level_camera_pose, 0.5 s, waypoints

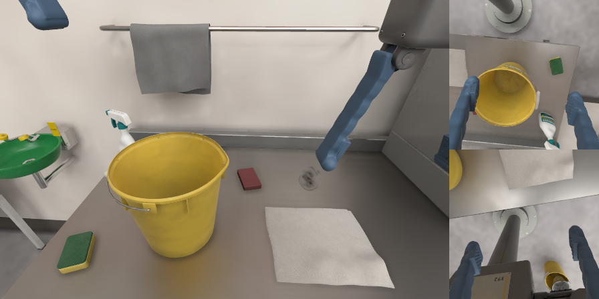R 188 141 195, 0 100 0, 100 0 -6, 124. L -227 3 231, 2 100 0, -99 2 13, 124. Head 3 33. Camera 567, 0 55 84, 100 0 0
R547535299500600500600500494124 L443501308502600500401502513124 E500500

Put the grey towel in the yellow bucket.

L440508315534594505426523563124
